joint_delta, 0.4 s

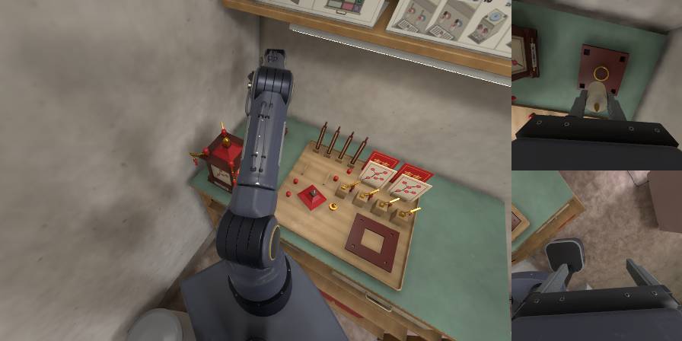R joints 27 1 0 83 -18 87 -28, 343 -463 417, 0 0 -100, 0 -100 0, 110. L joints 43 50 -23 42 6 74 69, 414 693 172, 0 0 -100, 81 59 0, 35. Torso joints 550. Base. Head 62 55. Camera 6 65 793, 27 51 -82, 88 -47 0

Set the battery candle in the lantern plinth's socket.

L513525503470504504497493 B500500500
